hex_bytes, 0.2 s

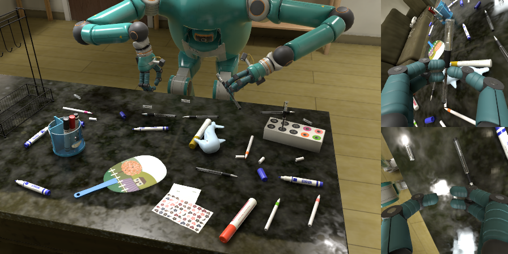R -141 732 1338, 19 98 2, -46 10 -88, 18, tips 0 -18 129, 12 17 130, -12 17 130. L 127 650 1169, -85 40 -33, 6 71 70, 3, tips 0 13 129, 12 -7 130, -12 -7 130. Base. Camera 1277, 0 57 82, 100 0 0

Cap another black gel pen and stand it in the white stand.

78584684F7C274F6B2DAB80080080080080080080080080075B7DB7578AD8196A7FFF800800800800800800800800800800800800
